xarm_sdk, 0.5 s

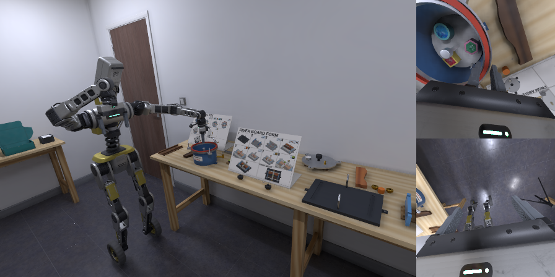R 499 -199 437, 0 0 -100, 0 -100 0, 110. L 432 495 130, 0 0 -100, -70 71 0, 22. Base. Camera 1510 -685 699, -62 71 -33, 77 63 -9
right.set_servo_cartesian([499.0, -199.1, 436.9, 180.0, 0.0, 0.0])
right.set_gripper_position(850)
left.set_servo_cartesian([432.1, 495.0, 130.2, 180.0, -0.2, -135.5])
left.set_gripper_position(169)
base.move(0.0, 0.0, 0.0)

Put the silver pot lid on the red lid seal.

right.set_servo_cartesian([498.9, -199.5, 437.0, 180.0, 0.0, 0.0])
left.set_servo_cartesian([417.1, 506.3, 204.7, 180.0, -0.1, -138.0])
left.set_gripper_position(538)
